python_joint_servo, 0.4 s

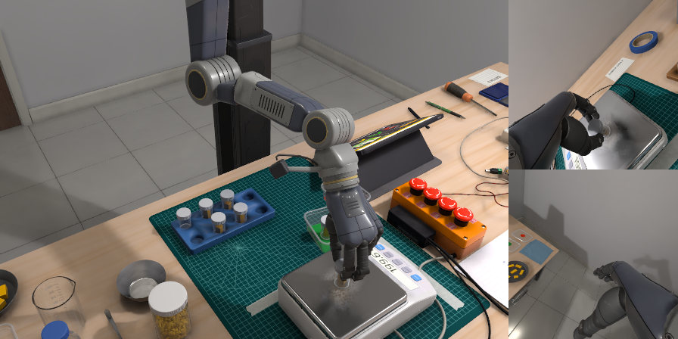R joints 10 84 -67 85 47 -98 62, 553 4 1233, 0 0 -100, 100 0 0, 96, tips 15 -12 123, 21 106 124, 4 106 125, -13 107 122, -28 104 102. L joints 74 16 26 76 11 -55 -30, 97 678 882, 1 3 -100, -24 -97 -3, 26, tips 15 -27 124, 24 -67 125, 6 -69 125, -10 -42 56, -22 -42 51. Torso joints 741. Camera 526 1062 1516, -43 -67 -61, -83 55 -1
right.servo_j([0.179, 1.475, -1.167, 1.481, 0.814, -1.702, 1.088])
right.gripper.move(0.096)
right.move_thumb(0.015, -0.012, 0.123)
right.move_index(0.021, 0.106, 0.124)
right.move_middle(0.004, 0.106, 0.125)
right.move_ring(-0.013, 0.107, 0.122)
right.move_little(-0.028, 0.104, 0.102)
left.servo_j([1.299, 0.271, 0.459, 1.320, 0.197, -0.952, -0.517])
left.gripper.move(0.026)
left.move_thumb(0.015, -0.027, 0.124)
left.move_index(0.024, -0.067, 0.125)
left.move_middle(0.006, -0.069, 0.125)
left.move_ring(-0.010, -0.042, 0.056)
left.move_little(-0.022, -0.042, 0.051)
torso.move(0.741)

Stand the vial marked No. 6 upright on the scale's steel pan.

left.servo_j([1.298, 0.271, 0.459, 1.319, 0.197, -0.951, -0.517])
left.gripper.move(0.036)
left.move_thumb(0.015, -0.022, 0.124)
left.move_index(0.024, -0.072, 0.125)
left.move_middle(0.006, -0.073, 0.125)
left.move_ring(-0.011, -0.042, 0.056)
left.move_little(-0.021, -0.041, 0.052)
